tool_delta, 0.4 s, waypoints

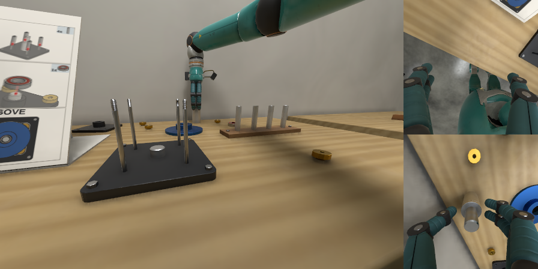R -22 28 589, 0 100 0, 0 0 -100, 49, tips 0 -34 146, 12 32 147, -12 32 147. L -264 -77 -13, 0 100 0, 76 0 65, 126, tips 0 75 145, 12 -74 147, -12 -74 147. Base. Camera 101, 0 26 97, 100 0 0

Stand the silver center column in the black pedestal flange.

R500500509500500500499t500502500i500498500m500498500 L500500500
